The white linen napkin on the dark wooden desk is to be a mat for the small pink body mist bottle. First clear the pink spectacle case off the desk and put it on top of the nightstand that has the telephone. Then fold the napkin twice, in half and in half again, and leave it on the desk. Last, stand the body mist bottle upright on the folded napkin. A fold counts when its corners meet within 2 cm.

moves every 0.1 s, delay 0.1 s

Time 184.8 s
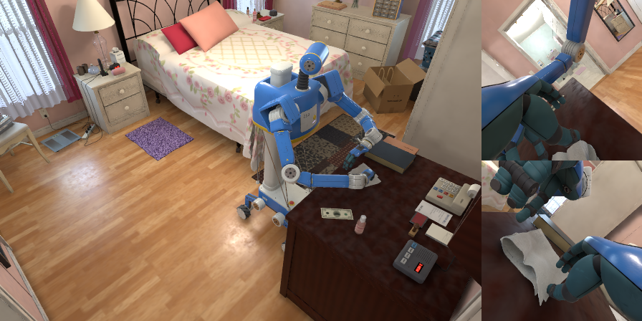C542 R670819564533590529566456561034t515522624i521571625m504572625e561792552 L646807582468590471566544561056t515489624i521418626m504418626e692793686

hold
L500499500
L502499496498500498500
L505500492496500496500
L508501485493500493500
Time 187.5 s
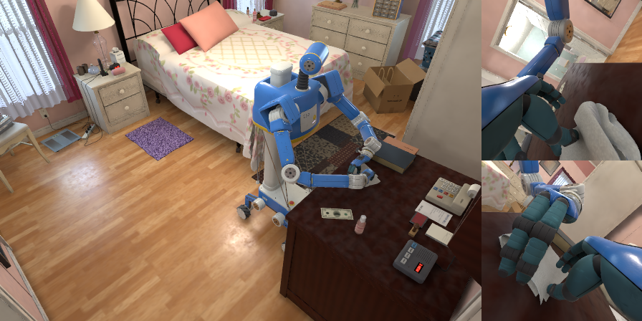C542 R669819564533590529566456561034t515522625i521571625m504572625e561792552 L652818570487587452575540552055t514488624i521418626m504418626e688798683

L498500504
Lt503502501
hold
hold
R499499501 Lt503503500
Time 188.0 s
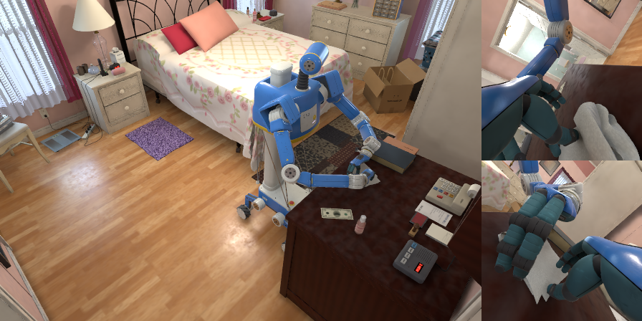C542 R669819564533590529566456561034t515522625i521571625m504572625e561792552 L652818571487587452575540552054t514487625i521418626m504418626e688798684

R499496500 L499500500
R500494498
R501494495t501497500 Lt503504500
R502497495t500502500
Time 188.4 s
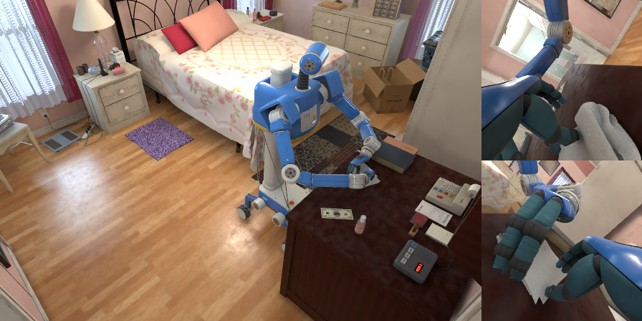C542 R670818563532590529567457561039t516517625i521571625m504572625e561792551 L652818570487587452575540552055t515488625i521418626m504418626e688798684

R502500495t499505499 Lt504503500
R502503497
R501503499e503498499
R500502501 Lt503503500
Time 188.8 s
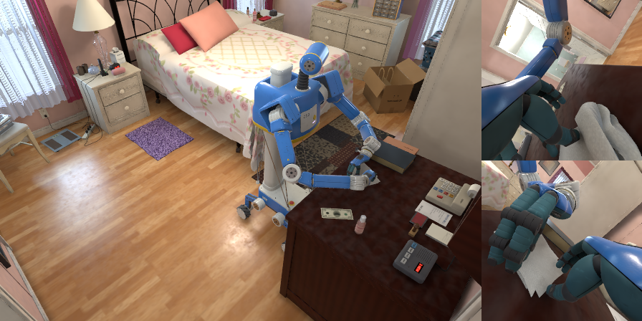C542 R670819561532590529566456561035t515521624i521571625m504572625e562792551 L652818570487587452576540552055t515488624i521418626m504418626e688798684

hold
hold
L500499501t503503500
L500498501
R498499501
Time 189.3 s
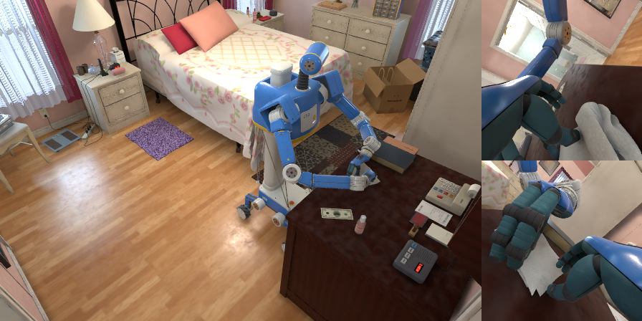C542 R670819561532590529566456561034t515522624i521571625m504572625e562791551 L652818570487587452576540552056t516489624i521418626m504418626e688798684

R497499502 Lt501503500
R497499503
R497499504t501500500 L499499501t500502500
R497499504
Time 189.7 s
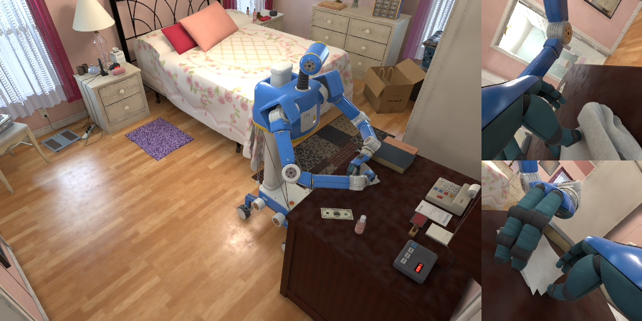C542 R670819562532590529567457561034t515522624i521571625m504572625e561791551 L652818570486587452575540552057t517490624i521418626m504418626e688798684

R497499503 Lt500501500
R497499503 Lt500501500
R496499503 Lt499500500
R496499503
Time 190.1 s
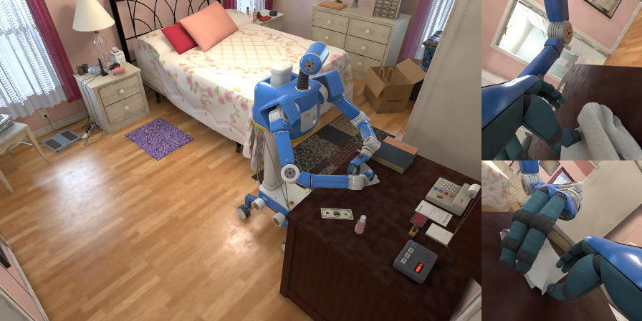C542 R669820563532590529567457561034t515523624i521571625m504572625e560792551 L652818571486587452575541552057t516490624i521418626m504418626e688798684

R497498503t500499501
Lt499500500
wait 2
Lt499499500
Rt500499500
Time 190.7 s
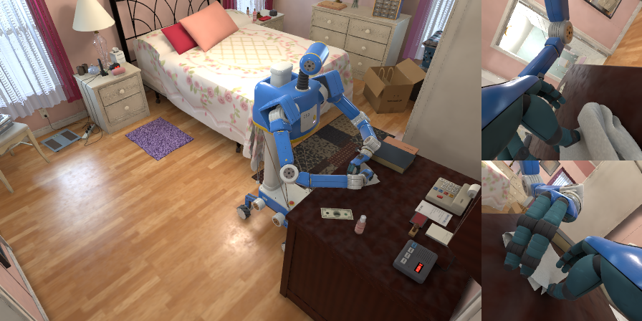C542 R668819564532590529567457561034t515523625i521571625m504572625e559792551 L652818571486587452575541552056t515489624i521418626m504418626e688798684

L499495500t500499500
L499490501
Rt500499499 L500486500499500499500
L501486499498500498500
L501488496496500496500
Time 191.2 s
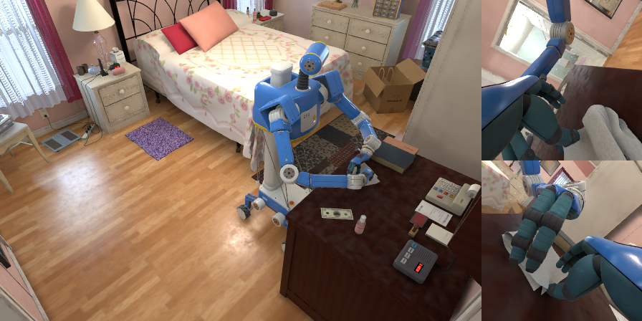C542 R668819564532590529567457561034t515522625i521571625m504572625e559792551 L652815570487587452575540552056t515489624i521418626m504418626e688797684

R499499501 L502491495494500494500
L502493495493500494500
Rt500500501 L501495496494500495500
L501497498496500496500
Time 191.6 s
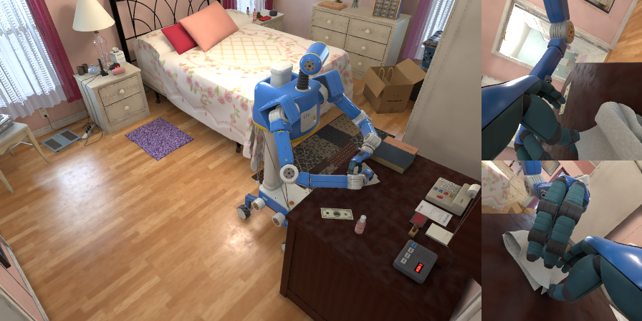C542 R668819564532590529567456561035t515522624i521571625m504572625e559792551 L653811568493583445578539549056t515489624i521418626m504418626e689796683

hold
hold
hold
L499501498499500499500
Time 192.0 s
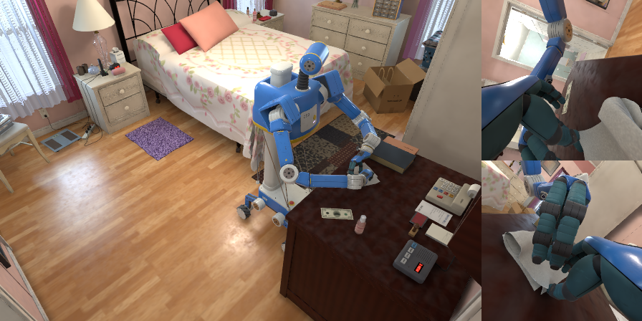C542 R667819564532590529567457561034t515522625i521571625m504572625e559792551 L653811567495582443580538547056t515489624i521418626m504418626e689796683

L500502496497500498500
L500503495496500497500
Rt500500499 L500504496497500496500
L499504496497500496500
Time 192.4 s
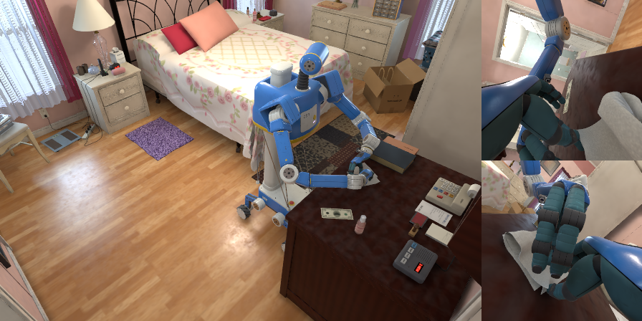C542 R667819564532590529567457561034t515522625i521571625m504572625e559792551 L654812565498580439581537546056t515489624i521418626m504418626e688797683

L500504497497500497500
L500505499
L499506501499500499500
Rt500500501 L498506502
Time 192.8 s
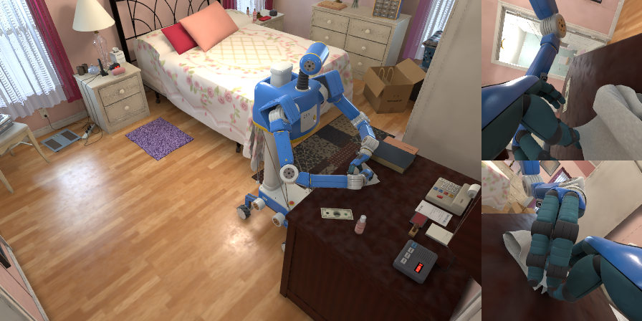C542 R668820564532590529567457561034t515523624i521571625m504572625e559792551 L654815564501578437582536545056t515489624i521418626m504418626e687798683

L498505504
L498504505
L498504506
R500499501t500499500 L498504506
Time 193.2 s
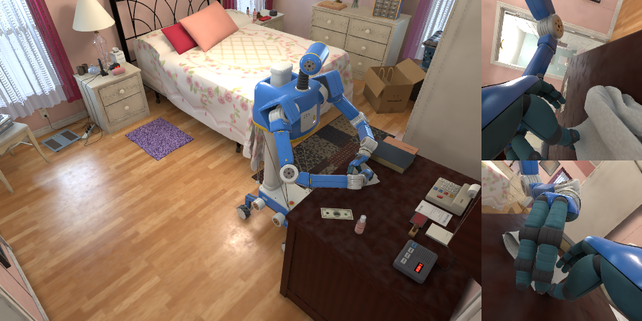C542 R667819564532590529567456561034t515523625i521571625m504572625e559792551 L653817565501578437582535545056t515489624i521418626m504418626e686799684

L499504505
L499502504
hold
hold
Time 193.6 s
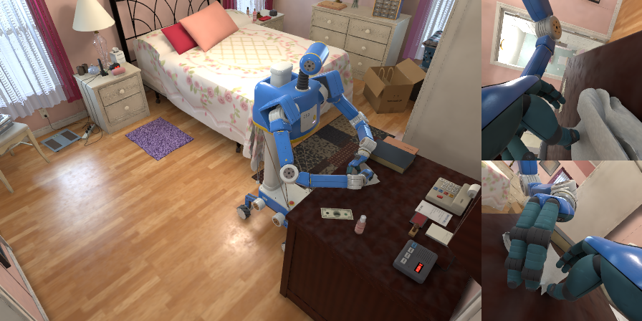C542 R668819564532590529567457561034t515523625i521571625m504572625e559792551 L653819567501578437582535545055t515488624i521418626m504418626e686800686

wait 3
L500494500
L500489500
Rt500499499 L502487497
L504490493
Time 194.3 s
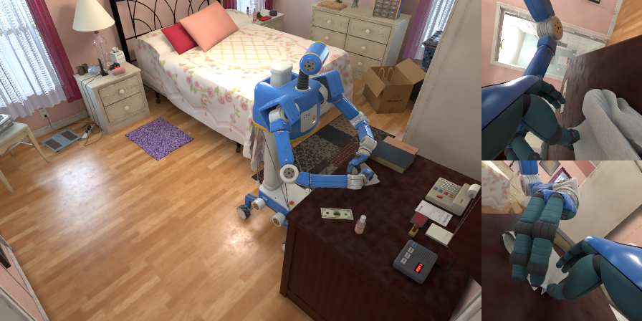C542 R668819564532590529567457561034t515522625i521571625m504572625e559792551 L653816567501578437582535545055t515488624i521418626m504418626e687799686

Rt500499500 L505495491
L505500492
Rt500500501 L503503496
L500505499
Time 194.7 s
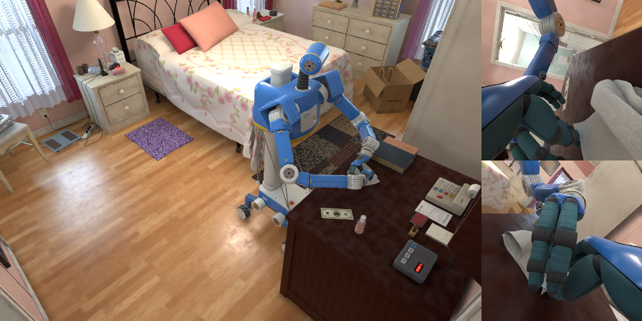C542 R668819564532590529567456561034t515522624i521571625m504572625e559792551 L655815564501578437582535545055t515488624i521418626m504418626e687798682

L498505502
L497504503
R499499501 L497502504
R499499502 L496502504
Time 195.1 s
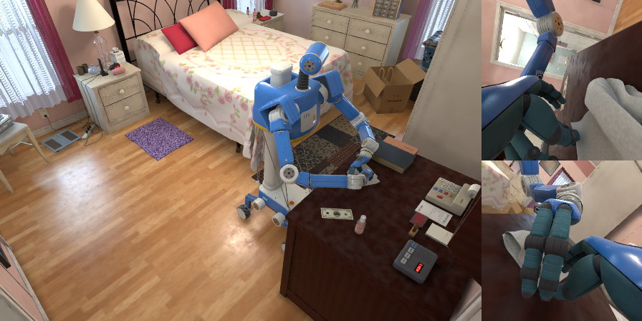C542 R668819564532590529567457561034t515522625i521571625m504572625e559792551 L654818564501578437582535545055t515488624i521418626m504418626e686799683

R498499502 L496501504
R498499502 L496501504
hold
hold
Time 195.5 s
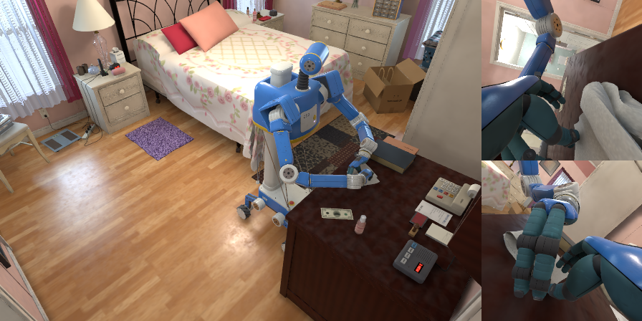C542 R667819564532590529566457561034t515523625i521571625m504572625e558792551 L653819565501578437582535545055t515488624i521418626m504418625e686800684

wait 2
L500494501
L500489502
Rt500499500 L500484504
L501483506
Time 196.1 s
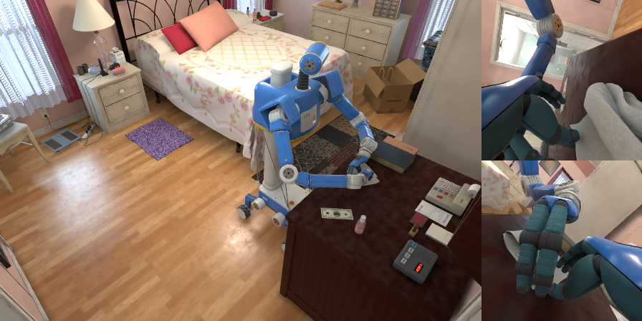C542 R667819564532590529567457561034t515523625i521571625m504572625e558792551 L653817565501578437582535545055t515488624i521418626m504418626e687799684

L502483508
Rt500498499 L502486507
L501491505
hold
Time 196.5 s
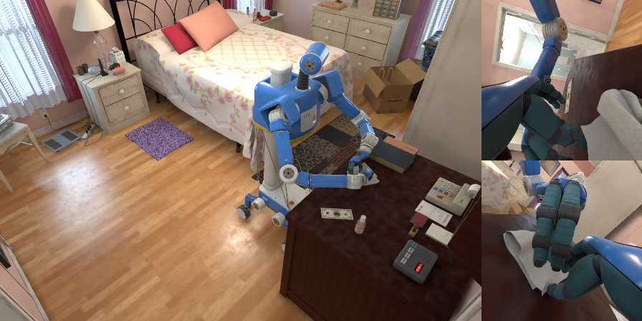C542 R667819564532590529567457561034t515523624i521571625m504572625e558792551 L654811568501578437582535545055t515488624i521418626m504418626e689797686

Rt500500501
hold
Rt500501501
L499499501501500501500t500488500i500511500m500512500
L498499503503500503500
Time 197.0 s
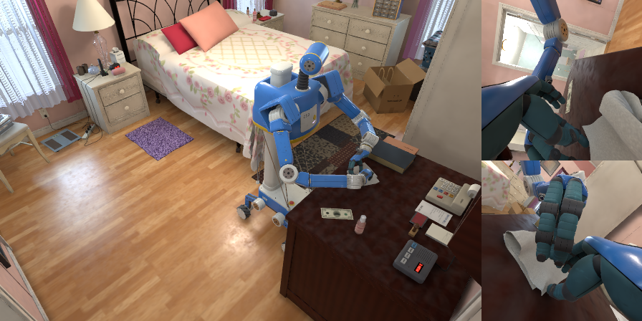C542 R667819564532590529567457561034t515522625i521571625m504572625e558792551 L654810568501578437582535545055t515488624i521418626m504418626e689797686

L497498504506500507500t500489500i500513500m500513500
L496498506509500510500m500506500
L495499507512500511500i500505500m500504500
L495499508512500512500t500497500
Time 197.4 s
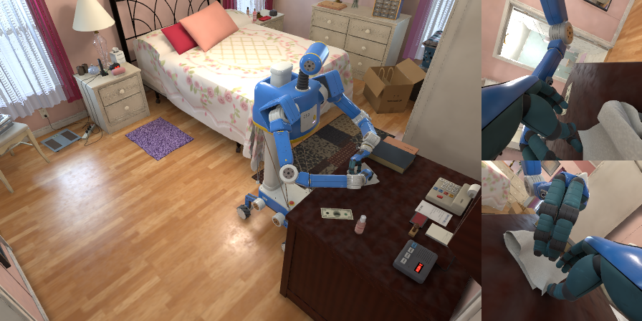C542 R667819564532590529567457561034t515523625i521571625m504572625e558792551 L653810570492583445578539548029t515476624i521432626m504432626e689796685

Rt500499500 L496499507511500510500t501500500i500502500
L497499505508500508500t501494499i500504499m500503499
L498499503504500505500t500498500i500500499m500500499
L499499502502500502500i500499500
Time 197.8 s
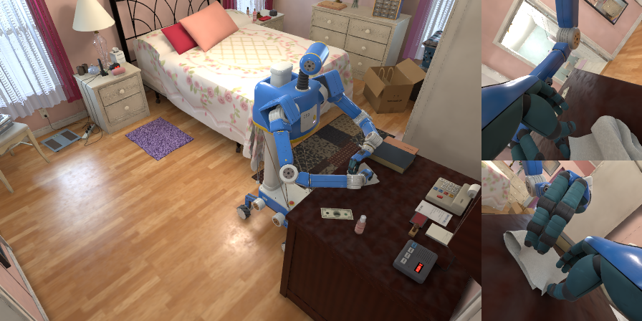C542 R667819564532590529567457561034t515523625i521571625m504572625e558792551 L651811573481588457573542554023t516473624i521436625m504435625e690795683

Lm500499500
hold
hold
L503506503
L507513506
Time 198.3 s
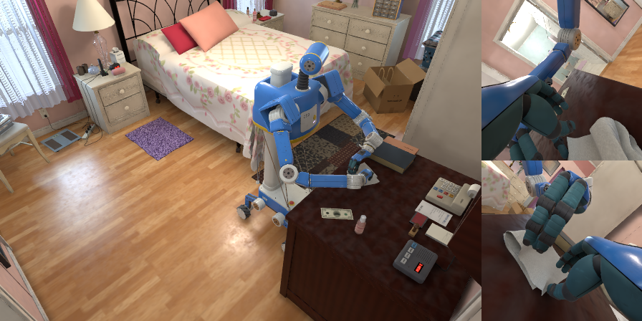C542 R667819564532590529567457561034t515523625i521571625m504572625e558792551 L651811573480589458573542555024t515473624i521434626m504434625e690795683

Rt500499499 L507516507
L505515506
L502513503
R499498501 L500511502
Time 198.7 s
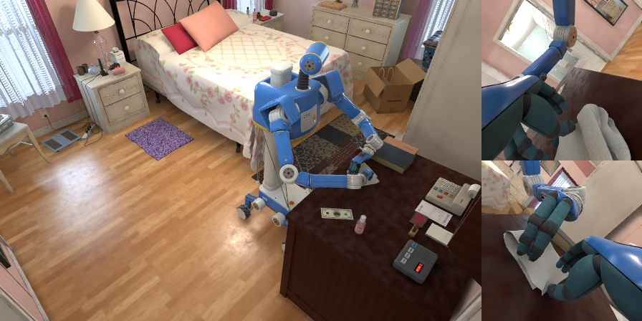C542 R667820564532590529567457561034t515522624i521571625m504572625e558792551 L653818575480589458572542555024t515473624i521434626m504434625e689797686

R500493501t500500501 L499506501
R500488500
R500483499
R499483498
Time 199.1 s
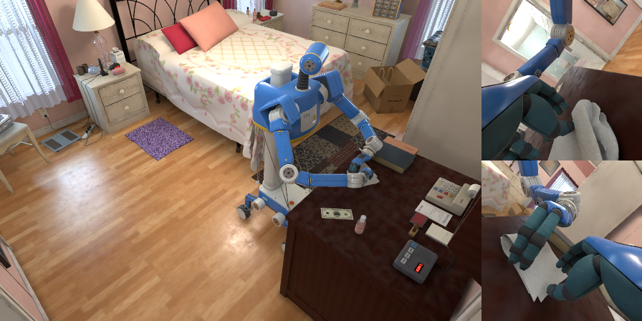C542 R667817564532590529567457561035t515522624i521571625m504572625e558792550 L653820575480589458573542555023t514472624i521434626m504434625e688798687

R499488499
hold
Lt501502501
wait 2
R497499501503500499500 L498501501498500498500t502503501
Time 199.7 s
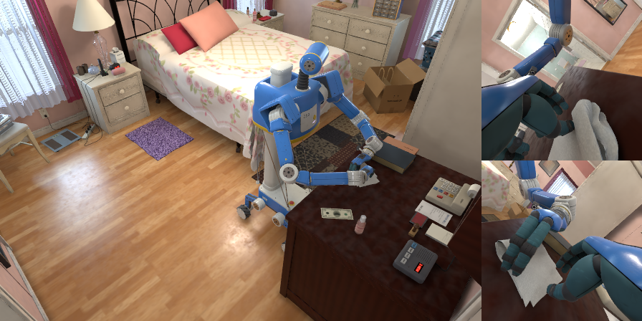C542 R667813564532590529567457561035t515522625i521571625m504572625e558790549 L653820575480589458573542555023t514472624i521434626m504434625e688798687

R495500502506500498500 L498501501496500496500t502503500
R491501503511501497500 L497502502493500493500
R489501504514501496500 L497502503490500491500
R488502504515501495500 L496502504489500490500t501503501
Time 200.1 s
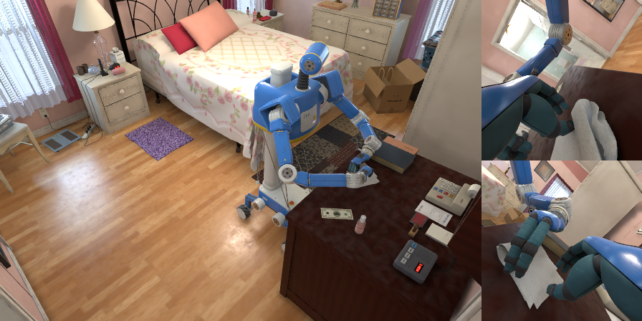C542 R665813565535587536566450557035t515522625i521571625m504572625e557793551 L653820575485587453575541552023t515472624i521434626m504434625e688799689

R490503504514501495500 L496503504490500490500
R492505503510501497500 L497503503492500492500t501504501
R495506502505500498500 L498502502495500495500
R498507501502500499500 L499502501497500497500
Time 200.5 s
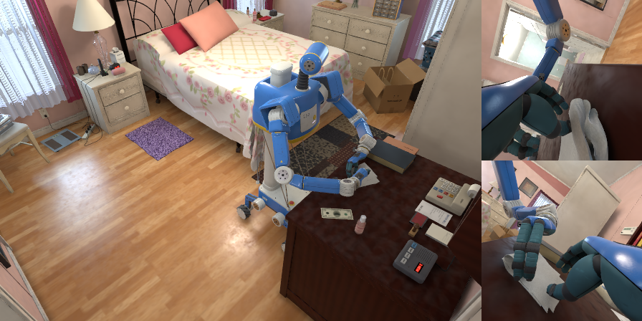C542 R662814567540576551563437545035t515522625i521571625m504572625e553799556 L653820576496581442580538547023t515472624i521434626m504434625e686801694

R499509501
R499507503
R499505504 Lt502504501
R498501506
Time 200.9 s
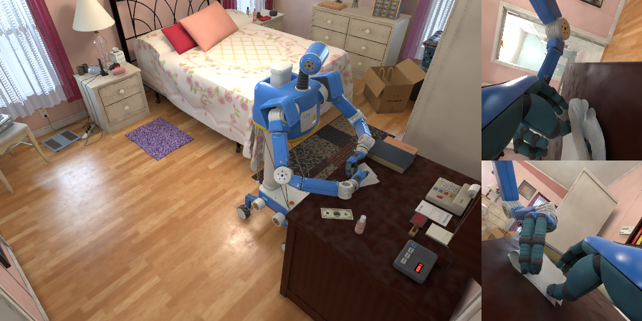C542 R661818567541575552562435543035t515522625i521571625m504572625e552801558 L652820576499579439581537546023t515472624i521434626m504434625e686801695

R497501507
R497500507e496500499
R497500506 Lt503504501e502498499
hold
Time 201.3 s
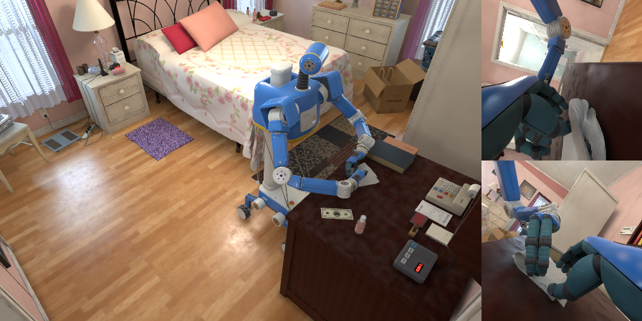C542 R660818569541575552562435544033t515524624i521571625m504572625e551802558 L652820576499579439581537546023t515472624i521434626m504434625e686801695

R499500502t501498500
Rt501497500
Lt503505501
hold
Rt502496501 L500499500t503518500i500488500m500488501
L500495500t503523499i500486500m500486501
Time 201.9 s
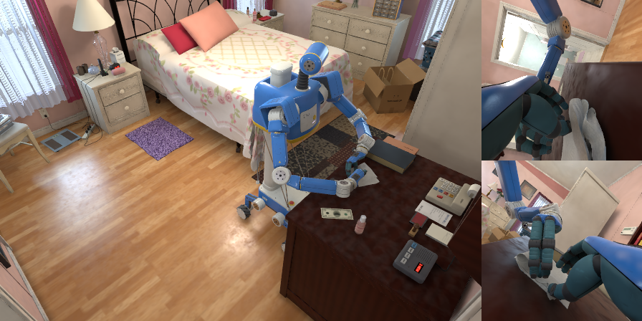C542 R660818570541575552563435544033t514524624i521571625m504572625e550802558 L652820576499579439581537546023t515472624i521434626m504434625e686801695

R500495500 L501488501t503524498m500488500
R500486498 L502481502t502519498
R497477494500501501500 L503477502502500501500
R491471490500505503500t499500500 L503480502506499501500t498495501
